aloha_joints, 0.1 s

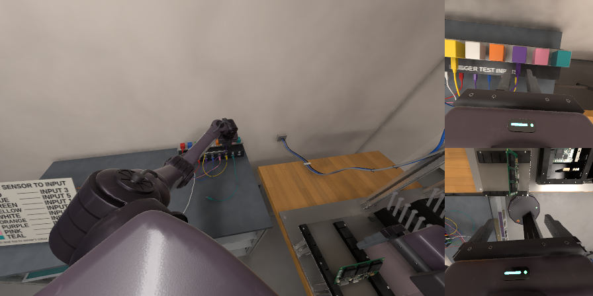R joints 148 46 -115 137 -74 39 -148, 325 -157 1248, 0 0 -100, -56 -83 0, 110. L joints 34 29 -3 54 -33 -69 74, 631 490 943, 23 29 -93, 78 -62 0, 29. Torso joints 879. Base. Head 42 45. Camera 117 56 1592, 52 47 -71, 67 -74 0
[0.595, 0.505, -0.054, 0.940, -0.585, -1.209, 1.299, 0.27, 2.579, 0.800, -2.011, 2.388, -1.295, 0.687, -2.588, 1.00, 0.879, 0.000, 0.000, 0.000, 0.734, 0.787]

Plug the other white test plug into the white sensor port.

[0.592, 0.507, -0.049, 0.943, -0.588, -1.209, 1.299, 0.27, 2.580, 0.800, -2.010, 2.389, -1.296, 0.688, -2.588, 1.00, 0.879, 0.000, 0.000, 0.000, 0.734, 0.787]
